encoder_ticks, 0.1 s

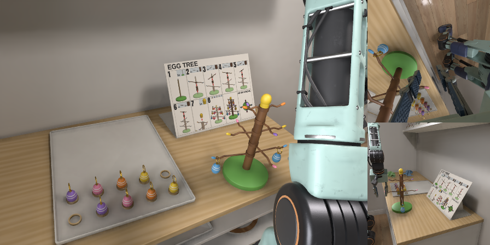R joints 27 39 -44 107 37 71 4, 267 -309 928, 3 38 -92, -100 9 0, 44. Torso joints 356. Base. Camera -60 279 1424, 72 -41 -57, -45 -89 7
2360,2489,1546,3264,2474,2861,2099,44,356,0,0,2048

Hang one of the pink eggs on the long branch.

2330,2417,1518,3374,2428,2818,2067,44,356,0,0,2048
